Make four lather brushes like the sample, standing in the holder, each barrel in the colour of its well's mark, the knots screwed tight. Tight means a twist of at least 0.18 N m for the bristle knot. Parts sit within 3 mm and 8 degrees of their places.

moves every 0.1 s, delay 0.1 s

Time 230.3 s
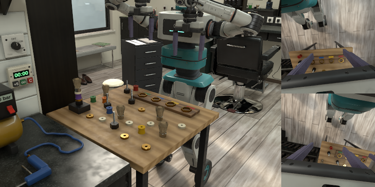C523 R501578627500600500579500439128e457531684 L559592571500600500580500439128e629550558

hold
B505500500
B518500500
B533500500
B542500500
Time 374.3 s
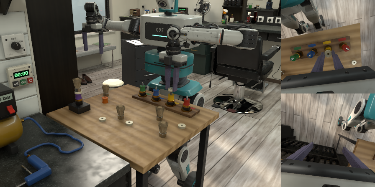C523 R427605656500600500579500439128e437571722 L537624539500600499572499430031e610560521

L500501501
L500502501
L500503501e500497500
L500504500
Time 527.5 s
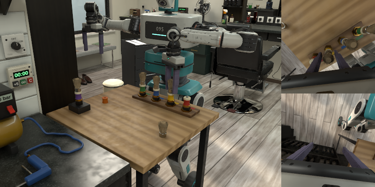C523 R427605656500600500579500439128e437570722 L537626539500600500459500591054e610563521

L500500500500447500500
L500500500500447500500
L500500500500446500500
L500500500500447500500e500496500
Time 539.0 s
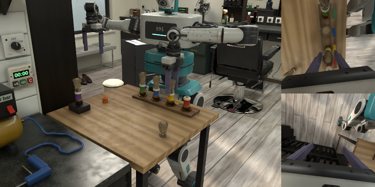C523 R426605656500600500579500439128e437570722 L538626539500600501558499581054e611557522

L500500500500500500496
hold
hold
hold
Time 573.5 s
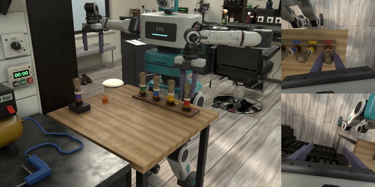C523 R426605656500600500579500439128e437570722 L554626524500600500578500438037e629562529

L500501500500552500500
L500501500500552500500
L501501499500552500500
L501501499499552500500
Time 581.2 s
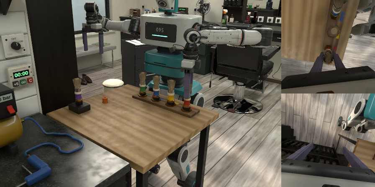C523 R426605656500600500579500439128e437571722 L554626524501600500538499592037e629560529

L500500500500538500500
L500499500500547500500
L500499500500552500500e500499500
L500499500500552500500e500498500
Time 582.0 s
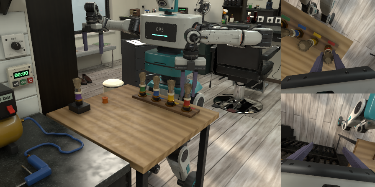C523 R427605656500600500579500439128e437571722 L554626524500600500599500483037e629560529

L500500500500552500500
L500500500499553499500
L500500499499553499500
L500500499500552500500
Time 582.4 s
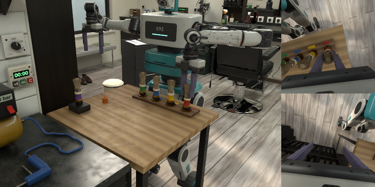C523 R427605656500600500579500439128e437570722 L554626524500600500557500418037e629561529

L500500499500552500500e500498500
L501500499499552500500e501497501
L500500500499552500500e502499501
L500500500500552500500e500501500
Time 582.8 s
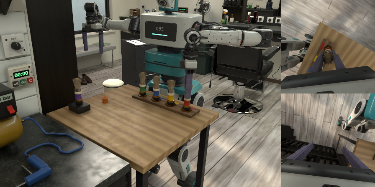C523 R427605656500600500579500439128e437570722 L554626523500600500481500402037e629561529

L500500500500552500500e500501500
L500500500500552500500
L500500500500553500500
L501501500500553500500
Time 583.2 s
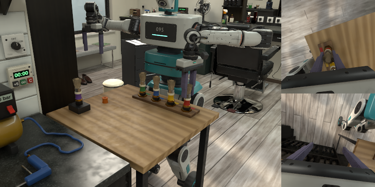C523 R426605656500600500579500439128e437571722 L553626524500600500417499445037e629562529

L501500500500552500500
L501500500500552499500e501498500
L501500500500552499500e500497500
L500500500500552500500e499499500
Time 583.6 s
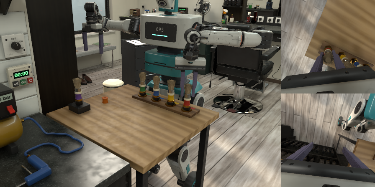C523 R426605656500600500579500439128e437571722 L553626524499600500401499512037e629562529

L500500500500552500500
L500500500500551500500
L500500500500542500500
L500500499500531500500
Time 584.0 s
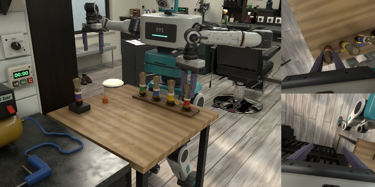C523 R426605656500600500579500439128e437571722 L554626524500600501447499585037e629562529

L500500499500517500500
hold
L500500500499501500500
hold
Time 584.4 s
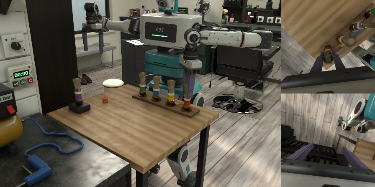C523 R426605656500600500579500439128e437571722 L554626524500600501473499596037e629563529

hold
L500500499500500500517
hold
hold
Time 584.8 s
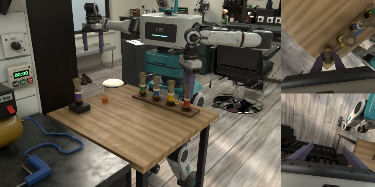C523 R427605656500600500579500439128e437571722 L554626524500600501474499597037e629563529

hold
L500500501500499499500
L500500501500492500500
L500500500500483500500
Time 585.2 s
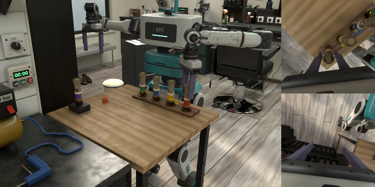C523 R427605656500600500579500439128e437571722 L554626524500600500473500596054e629563529

L500501500500467500500e500497500
L499501500500454500500e500496500
L500500500500448500500
L500500500500447500500
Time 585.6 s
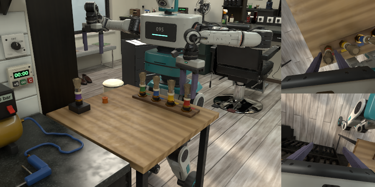C523 R427605656500600500579500439128e437571722 L554626524500600500432500574054e629562529

L500499500500447500500
L500500501500447500500
L500500500500447500500e499497500
L500500500500447500500e499496500
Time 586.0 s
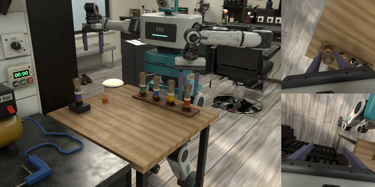C523 R427605656500600500579500439128e437571722 L553626524499600500401499512054e629563529

L500500500500447500500e499498500
L500500499500447500500e499500500
L499500499500447500500e499499500
L499500500500447500500
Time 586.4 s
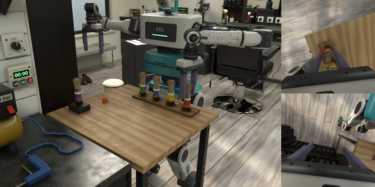C523 R427605656500600500579500439128e437571722 L553626523499600500430499429054e629562529

L499500501500447500500
L500500501500447500500
L501500500500447500500
L501499500500447500500e500497500
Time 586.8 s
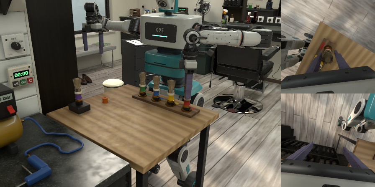C523 R426605656500600500579500439128e437571722 L553626523500600499503499400054e628562529

L500500500500447500500e500496500
L500501500500447500500e500498500
L500500499501446500500
L500499500500446500500
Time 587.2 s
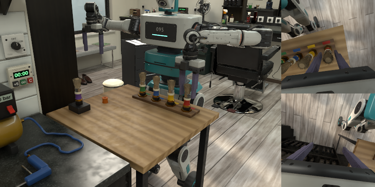C523 R427605656500600500579500439128e437571722 L554626523501600499575499434054e629561529

L500500500500447500500
L500500500500448501500
L500500500500447500500e502497501
L500499500500447500500e500496500
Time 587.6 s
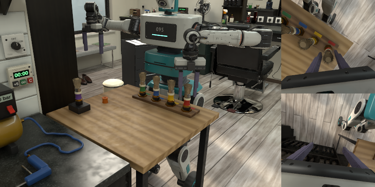C523 R426605656500600500579500439128e437571722 L554626524500600500600500509054e629561529

L500498500500447500500e500498500
L501500501500449500500e501498501
L500501500500458500500
L499499500500470500500
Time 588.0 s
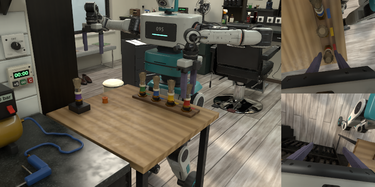C523 R427605656500600500579500439128e437571722 L554626524501600500563499578054e629560529

L500499500500484500500
hold
hold
L500501500500501500496
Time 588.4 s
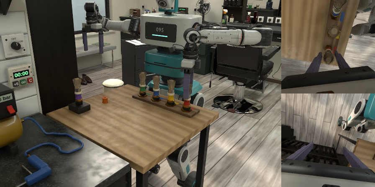C523 R426605656500600500579500439128e437571722 L554625524501600500538499592054e629560529

hold
L500500500500500500500
hold
hold
hold
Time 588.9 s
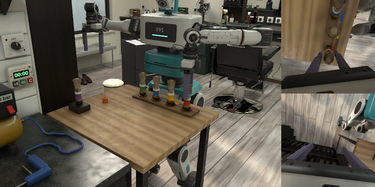C523 R426605656500600500579500439128e437571722 L554626524501600500539499592054e629560529

L500500500500500500496
hold
L500500500500500500496
hold
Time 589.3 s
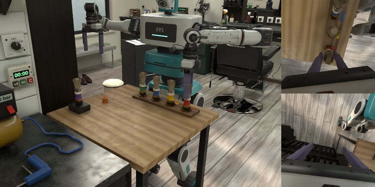C523 R427605656500600500579500439128e437571722 L554626524501600500539499592046e629560529

L500500500500500500496
hold
L500500500500500500496
hold
hold
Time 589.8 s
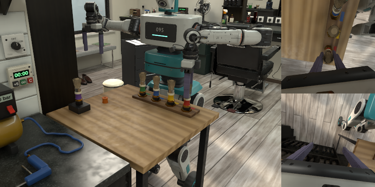C523 R426605656500600500579500439128e437571722 L554626524500600500539500592038e629560529

hold
L500500500500512500500
L500501500500526500500
L500501500500538500500
L501501500500547500500
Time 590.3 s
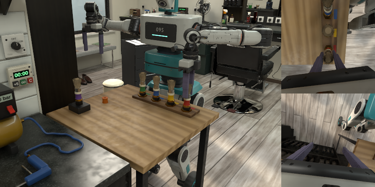C523 R426605656500600500579500439128e437571722 L554626524500600500556500583038e629560529

L501501500500552500500e501499501
L501501500500552500500e499498500
L500501500500552499500e498499499
L500501500500552499500
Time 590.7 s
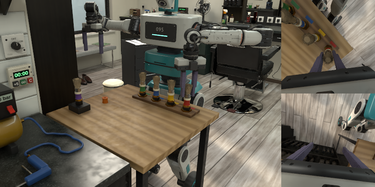C523 R426605656500600500579500439128e437571722 L554626524500600500597500523038e629561529

L500501500500552499500
L500501499500552499500
L500501499500552500500
L500501499500552500500e500499500
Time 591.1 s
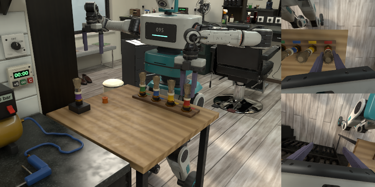C523 R426605656500600500579500439128e437571722 L554626523500600500579500438038e629561529

L500501499500553500500e500498500
L500501500499553500500e499499500
L500502500499552500500e498501499
L500502500499552500500e498501499
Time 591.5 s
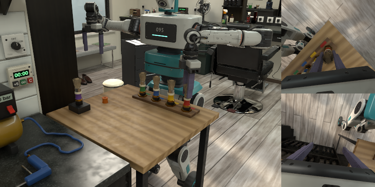C523 R426605656500600500579500439128e437571722 L554626524500600500510500401038e629561529

L500502499500552500500
L500501499500552500500
L500501499500552500500
L500501500500552500500
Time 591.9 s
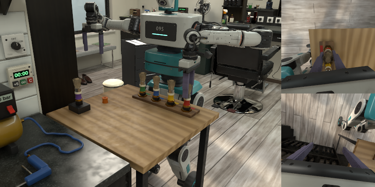C523 R427605656500600500579500439128e438570722 L553626524500600500436500423038e629562529

L500501500500552500500e500499500
L500501500500553500500e502498501
L500502500500553500500e502500501
L500502499500552500500e500501500
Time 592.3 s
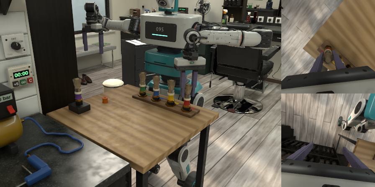C523 R426605656500600500579500439128e437571722 L553626524500600500400500492038e629562529

L500502499500552500500
L501501500500552500500
L501501500500552500500
L501501499500551500500
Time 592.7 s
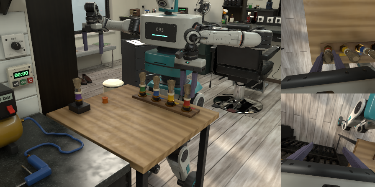C523 R426605656500600500579500439128e437571722 L554626524500600500425499566038e629562529

L501501499500542500500e499498500
L501502499500531500500
L501502499499517500500
hold
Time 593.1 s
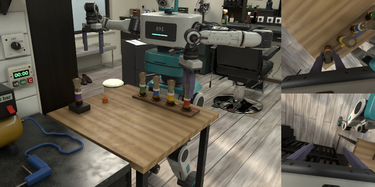C523 R427605656500600500579500439128e437570722 L554626524500600501472499596038e629562529

L501501499500501500500
hold
hold
L500502500500499499516
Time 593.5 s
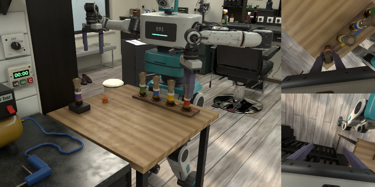C523 R427605656500600500579500439128e437570722 L554626524500600501475499597038e629562529

hold
hold
hold
hold
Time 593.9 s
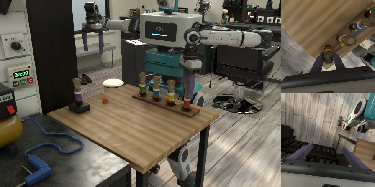C523 R426605656500600500579500439128e437570722 L554626524500600501474500597048e629562529

hold
L500499500500498501500
L499499500500492501500
L499499500500483500500
